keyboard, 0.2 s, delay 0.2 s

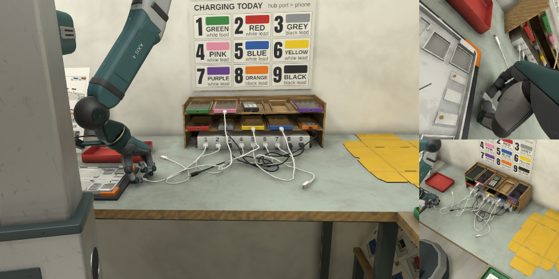R -177 361 832, 22 97 -12, 48 0 88, 1, tips 18 34 105, 19 58 107, 6 43 67. Base. Camera 1178, -1 29 96, 100 3 0

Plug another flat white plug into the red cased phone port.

> d2 w3 i3 e6 j4 x1 middle 0 -1 1
